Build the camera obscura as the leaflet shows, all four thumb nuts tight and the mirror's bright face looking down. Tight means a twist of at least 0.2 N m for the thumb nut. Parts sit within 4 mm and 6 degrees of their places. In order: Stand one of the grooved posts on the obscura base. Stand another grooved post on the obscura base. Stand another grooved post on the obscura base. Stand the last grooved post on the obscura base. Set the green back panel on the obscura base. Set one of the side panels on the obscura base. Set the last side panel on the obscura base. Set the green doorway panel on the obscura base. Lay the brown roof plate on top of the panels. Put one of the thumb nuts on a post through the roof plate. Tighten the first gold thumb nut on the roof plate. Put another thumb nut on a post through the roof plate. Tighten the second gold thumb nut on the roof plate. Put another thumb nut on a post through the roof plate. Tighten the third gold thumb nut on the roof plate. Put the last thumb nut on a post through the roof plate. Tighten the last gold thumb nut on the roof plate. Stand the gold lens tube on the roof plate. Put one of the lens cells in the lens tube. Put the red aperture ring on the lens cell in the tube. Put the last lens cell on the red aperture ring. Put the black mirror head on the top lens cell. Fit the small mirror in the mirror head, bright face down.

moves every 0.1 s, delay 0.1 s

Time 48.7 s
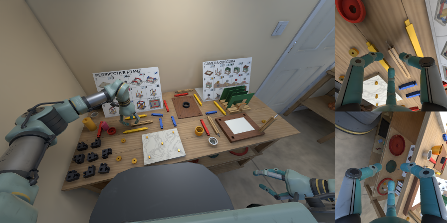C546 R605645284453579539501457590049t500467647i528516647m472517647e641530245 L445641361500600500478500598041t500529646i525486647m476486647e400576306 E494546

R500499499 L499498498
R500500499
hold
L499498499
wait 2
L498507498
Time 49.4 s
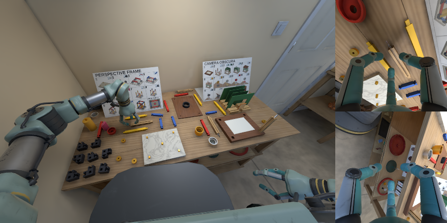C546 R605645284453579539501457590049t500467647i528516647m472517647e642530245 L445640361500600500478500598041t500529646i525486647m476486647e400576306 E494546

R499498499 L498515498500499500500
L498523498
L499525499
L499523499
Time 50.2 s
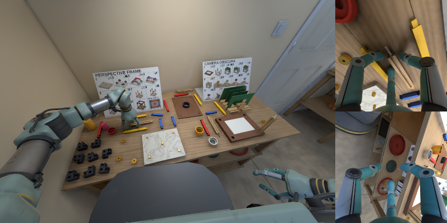C546 R605645284453579539501457590049t500467647i528516647m472517647e642530245 L444651361500600500478500597041t500529646i525486647m476486647e402582305 E494546

hold
hold
Lt500493501i493504500m508504500
Lt500489501i490506500m510505500
Lt500489500m505503500
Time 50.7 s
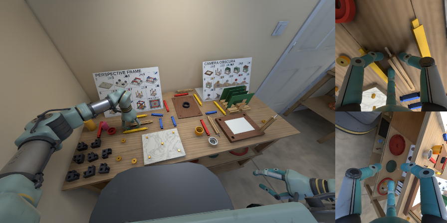C546 R605645284453579539501457590049t500467647i528516647m472517647e642530245 L444652361500600500478500597039t500528646i524486647m477487647e402583305 E494546

Lm505503500
Lt500497498i497502498m504504498
Lt500497498i496503497m506505497
Lt500496498m504504497
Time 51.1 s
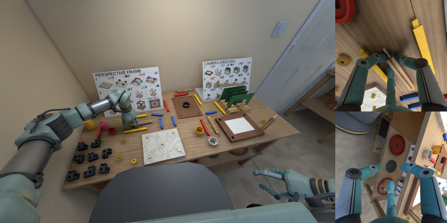C546 R605645284453579539501457590049t500467647i528516647m472517647e642530245 L444652361500600500478500597025t500521648i517489647m483489648e402583305 E494546

Li498503498m502503498
L501490499m500502499
L504474500
L508459501
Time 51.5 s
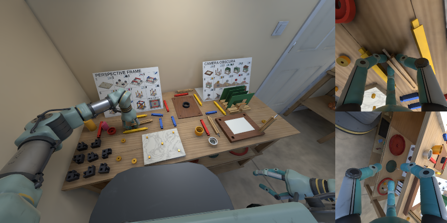C546 R605645284453579539501457590049t500467647i528516647m472517647e642530245 L444652361500600500478500597023t500521647i516490646m485490646e402583305 E494546

L513452502
L518452503
L523454505t500496498i499502500m503503499
L529457507
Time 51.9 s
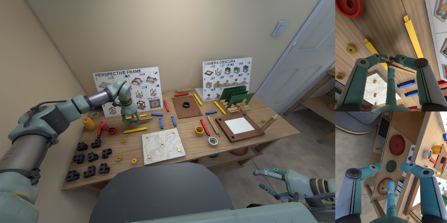C546 R605645284453579539501457590049t500467647i528516647m472517647e642530245 L448638362500600500477500597021t500520647i516491645m484491646e402575308 E494546

L535461508i499501500
L539465508t500498500i498500500
L543471508
L545477509
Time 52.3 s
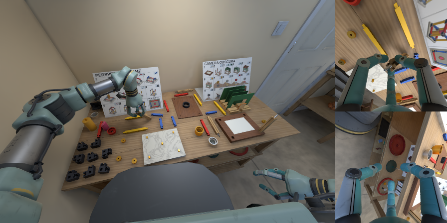C546 R605645284453579539501457590049t500467647i528516647m472517647e642530245 L458626364500600500478500597020t500518646i515493645m484490646e410567313 E494546

L547484510
L539487508
L525487505
L510488501
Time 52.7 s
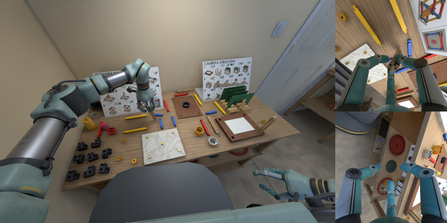C546 R605645284453579539501457590049t500467647i528516647m472517647e641530245 L473620368500600500478500597019t500519647i513492645m484491646e423562318 E494546

hold
hold
hold
L499498499
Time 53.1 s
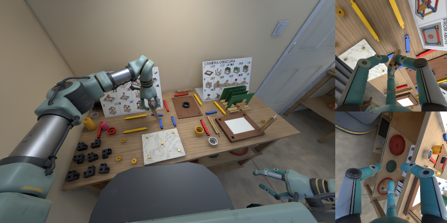C546 R605645284453579539501457590049t500467647i528516647m472517647e641530245 L476617368500600500478500597019t500519647i513492645m484491646e426560318 E494546

hold
Lt500496498i498501499m504504498
L499496499t500491495i492505495m511508494
L499494499t500485492i485509490m518512489
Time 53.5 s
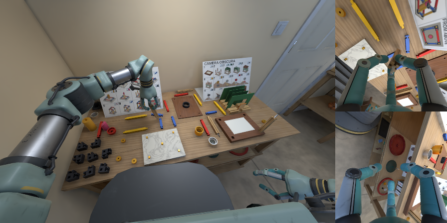C546 R605645284453579539501457590049t500467647i528516647m472517647e641530245 L476617368500600500477500597019t500519647i513492645m484491646e426560318 E494546

L499492499t500485492i485508490m519513488
L500492498t500485493i489506494m518515488
L500491498i490505495
L500491498m517516488
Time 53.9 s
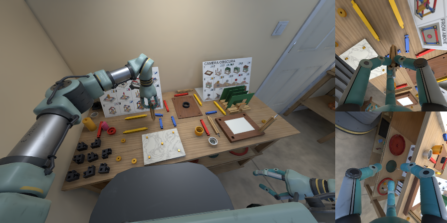C546 R605645284453579539501457590049t500467647i528516647m472517647e641530245 L476616368500600500477500597011t500517645i507497641m487490645e426559318 E494546

L499491499t500485492i489504494
L499491499
L499491499
L499491499
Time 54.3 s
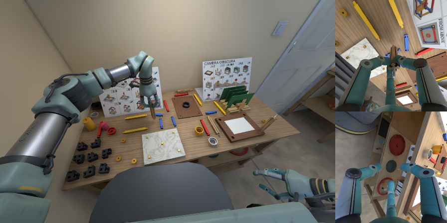C546 R605645284453579539501457590049t500467647i528516647m472517647e641530245 L476613368500600500478500597011t500517645i507497642m487490645e426558318 E494546

L499492499m517517487
L499492499
L500493498e505501502
L500494498
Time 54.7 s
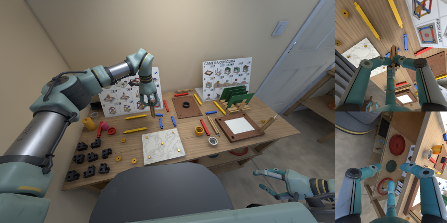C546 R605645284453579539501457590049t500467647i528516647m472517647e641530245 L476611369500600500477500597011t500516645i507496642m487490646e426556318 E494546

Lm517518487
hold
hold
hold
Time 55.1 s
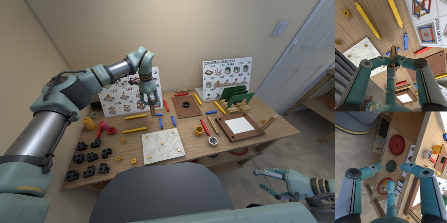C546 R605644284453579539501457590049t500467647i528516647m472517647e641529245 L476609368500600500477500597011t500517645i506497642m486491646e426556319 E494546

Lt500488495i494501497m512516491 B500498500
B500491498
B500482496
B500471493
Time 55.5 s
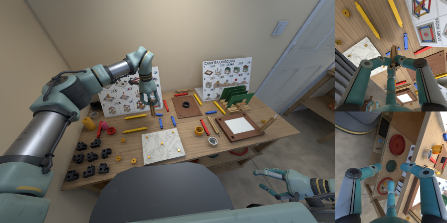C546 R605644284453579539501457590049t500467647i528516647m472517647e642529245 L476609368500600500477500597012t500517646i506496642m485491646e427556319 E494546

B500462492
L503498499 B499453490
B499447488
B499442487
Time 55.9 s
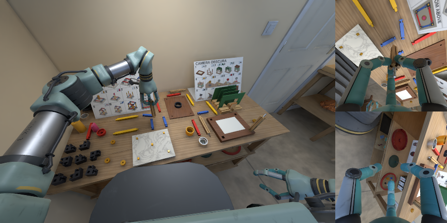C546 R606644284453579539501457590049t500467647i528516647m472517647e645529245 L477609368500600500478500597012t500517646i506496642m485491646e430556319 E494546

Lt499487494i495501498m514516490 B499438486
B499436486
B499436486
B499437486
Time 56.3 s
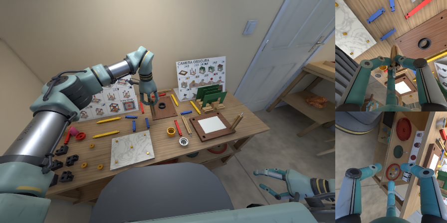C546 R605644284453579539501457590049t500467647i528516647m472517647e641529245 L476609368500600500478500597012t500517646i506496642m485491646e427556319 E494546

B499440487
B499445488
B499452489
B499460491
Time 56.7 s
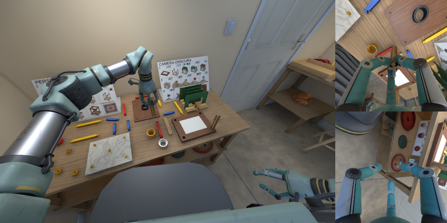C546 R604645284453579539501457590049t500467647i528516647m472517647e640529245 L475609368500600500477500597012t500517646i506496642m485491646e425556318 E494546

B500468493
Lt499487493i496501497m514516489 B500478495
B500488497
hold
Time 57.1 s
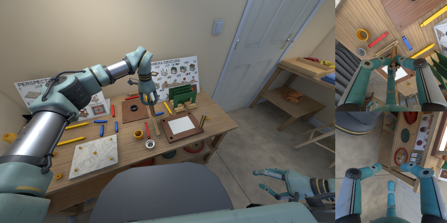C546 R604644284453579539501457590049t500467647i528516647m472517647e641529245 L475609368500600500477500597012t500517646i506496642m485491646e425556319 E494546

hold
hold
Lt499487494i497501499m515516489
hold
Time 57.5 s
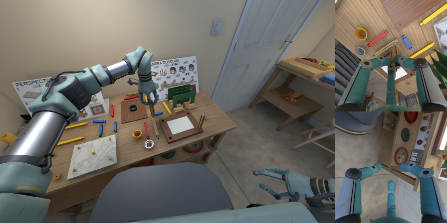C546 R605644284453579539501457590049t500467647i528516647m472517647e641529245 L475609368500600500477500597012t500517646i506496641m485491646e426556318 E494546

hold
hold
hold
hold
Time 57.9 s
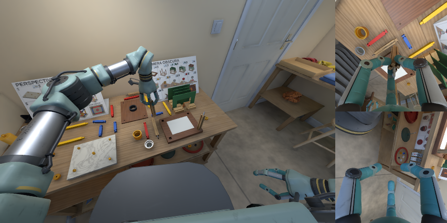C546 R605645284453579539501457590049t500467647i528516647m472517647e641529245 L476609368500600500477500597012t500517646i507496642m485491646e426556318 E494546

hold
hold
L500498499500501500500
L505493498500505501500
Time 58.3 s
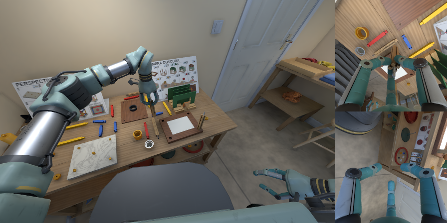C546 R605644284453579539501457590049t500467647i528516647m472517647e641529245 L476609368500600500477500597012t500517646i507496642m485491646e426556319 E494546

L512488497499511501500
L528487497499520502500
L540493497499526503500
L540506498499525504500
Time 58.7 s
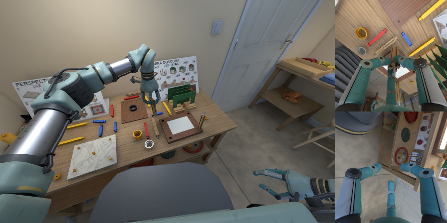C546 R605644284453579539501457590049t500467647i528516647m472517647e641529245 L479607368499600499487501599012t500517646i507496642m485491646e430553319 E494546

L531517499499519503500
L516519500
L505516499500505500500
L500510498
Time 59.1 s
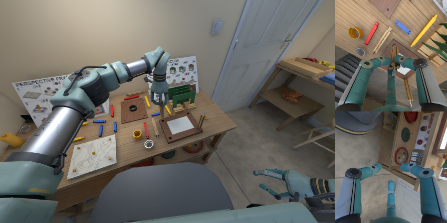C546 R605645284453579539501457590049t500467647i528516647m472517647e641529245 L490610368495600498511502599012t500517646i507496642m485491646e441553321 E494546

L499506498
hold
L500500498
hold
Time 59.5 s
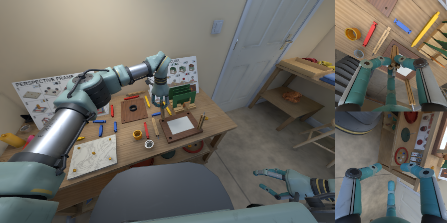C546 R605644284453579539501457590049t500467647i528516647m472517647e641529245 L491613368495600499512502599012t500517646i507496642m485491646e442555321 E494546

hold
hold
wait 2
L499498499500501500500
L499499500499503501500
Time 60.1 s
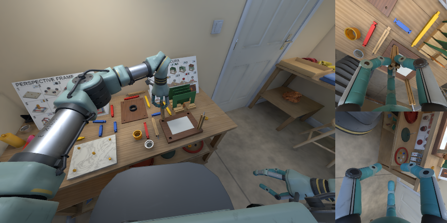C546 R605644284453579539501457590049t500467647i528516647m472517647e641529245 L491613368495600499512502599012t500517646i507496642m485491646e442555321 E494546

L499499500499504501500
L499499500499504502500
L498500499499503501500
L498501499
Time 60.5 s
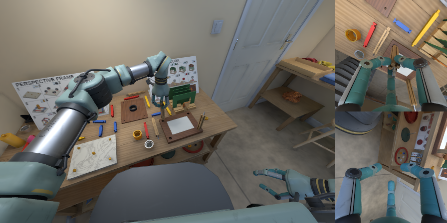C546 R605644284453579539501457590049t500467647i528516647m472517647e641529245 L491614368494600498516503599012t500517646i507496642m485491646e443555321 E494546

hold
hold
L499499498
hold
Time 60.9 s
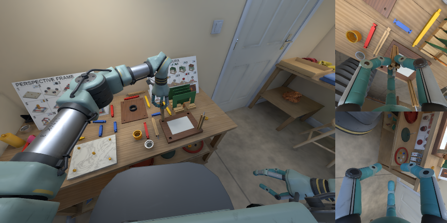C546 R605644284453579539501457590049t500467647i528516647m472517647e641529245 L491614368493600497517504598012t500517646i507496642m485491646e443555321 E494546

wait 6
L498499498
L497500497
L498501497
L498502498
L500505498
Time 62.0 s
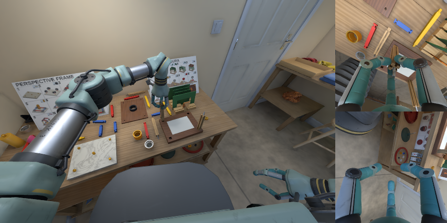C546 R605644284453579539501457590049t500467647i528516647m472517647e641529245 L490615368493600497517504598012t500517646i507496642m485491646e443555321 E494546

L500507498
L500506498
hold
Lt499485493i495503496m517518487
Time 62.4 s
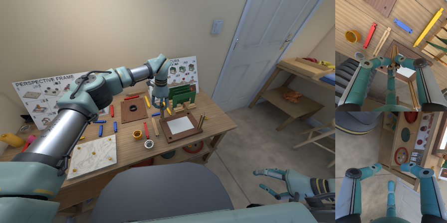C546 R605644284453579539501457590049t500467647i528516647m472517647e641529245 L490616368493600497517504598012t500517646i507496642m485491646e443556321 E494546

Lt499484492i492505495m519519485
Lt499482491i491506494m520520484
Lt499483492i491505494m519519485
L499501498t499484491
L498497498t499484491
L498494498t499483491
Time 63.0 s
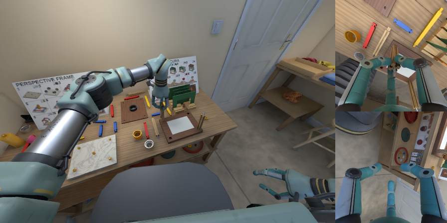C546 R605644284453579539501457590049t500467647i528516647m472517647e641529245 L490616368494600497517504598011t500517646i506497641m486492646e443556321 E494546

L498492499t499484492
L499492498t499489495i498501499m512516491
L499494498t499489495
Lt499487494m514516489
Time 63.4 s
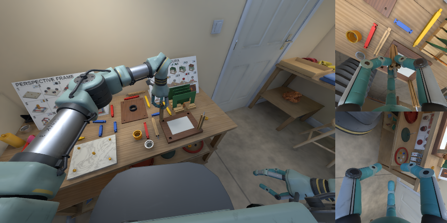C546 R605644284453579539501457590049t500467647i528516647m472517647e641529245 L490615368493600497517504598011t500517646i506497641m486492646e443555321 E494546

Lt499486494m515516489
Lt499486494
Lt499486494
Lt499486493
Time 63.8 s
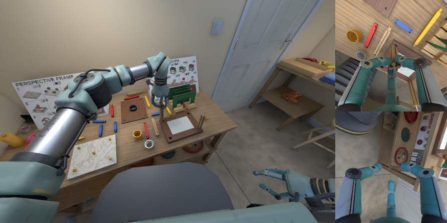C546 R605644284453579539501457590049t500467647i528516647m472517647e641529245 L490614368493600497517504598012t500518646i507497642m485492646e442555321 E494546

L499498499502500498500t499486493
L500497499503500497500t499486493
L499499499t499486493
Lt499486493
L499501498t499486493
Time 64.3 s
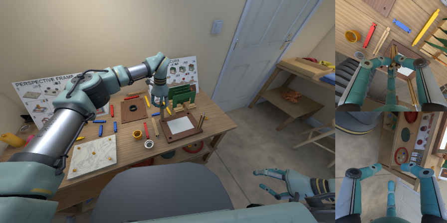C546 R605644284453579539501457590049t500467647i528516647m472517647e641529245 L490614368495600499517501598012t500517646i507497642m485492646e440555321 E494546

Lt499486493
Lt499486493
Lt499486493
Lt499486493
Lt499486493i497501498
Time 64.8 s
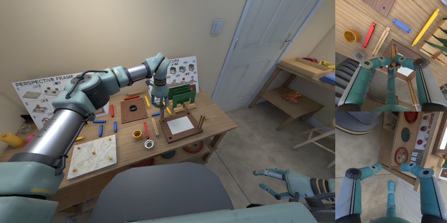C546 R605644284453579539501457590049t500467647i528516647m472517647e641529245 L490615368496600500517501598012t500517646i507497642m485492646e440556321 E494546

L500499499t499486493
L501500500t499486493
L501500501t499486493
L501501501t499486494
L500503500t499486493
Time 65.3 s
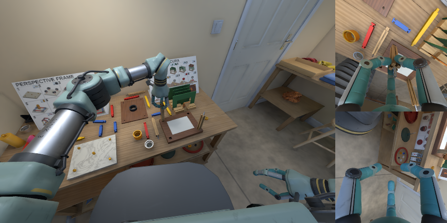C546 R605644284453579539501457590049t500467647i528516647m472517647e641529245 L491615368496600500517501598012t500517646i507496642m485492646e441556321 E494546

L500507499t499486493
L500507499t499486493
Lt499486493
L499501499t499486493
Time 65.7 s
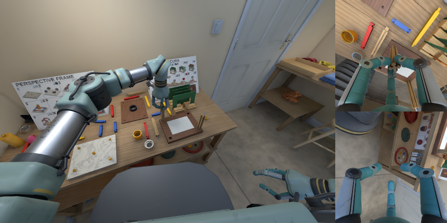C546 R605644284453579539501457590049t500467647i528516647m472517647e641529245 L491617368496600499517501598012t500517646i507496642m485492646e441557321 E494546

Lt499486493
Lt499486493
Lt499486493
Lt499486493
L500501498t499486493i497501499
L500503498t499486493
L500505498t499486493
